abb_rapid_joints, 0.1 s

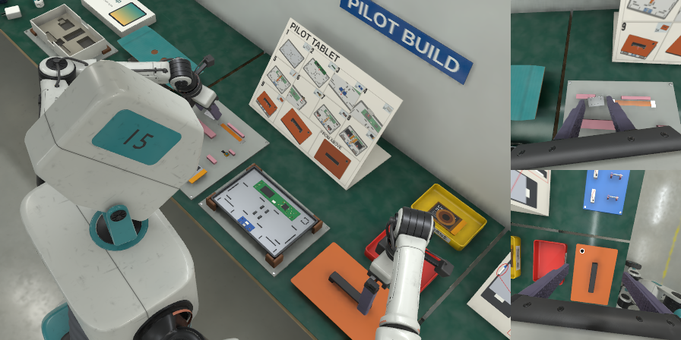R joints 104 51 -98 90 -81 93 -59, 502 -301 165, 0 0 -100, -99 -12 0, 128. L joints 74 70 -85 93 66 -62 46, 549 457 28, 40 12 -91, 28 -96 0, 52. Torso joints 356. Base. Camera -70 -549 1313, 37 47 -80, 80 -60 3
T_ROB_R: MoveAbsJ [104.3,51.0,-97.9,89.5,-81.1,93.5,-58.5], vmax, fine, tool0;
T_ROB_R: g_MoveTo 128.0;
T_ROB_L: MoveAbsJ [73.5,70.2,-85.3,93.4,66.2,-61.6,45.9], vmax, fine, tool0;
T_ROB_L: g_MoveTo 51.9;
Set_torso [355.7];
Set_base [0.0,0.0,0.0];

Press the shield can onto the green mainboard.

T_ROB_L: MoveAbsJ [72.7,69.4,-85.6,92.1,65.6,-60.4,46.0], vmax, fine, tool0;
Set_base [-0.1,0.0,0.0];
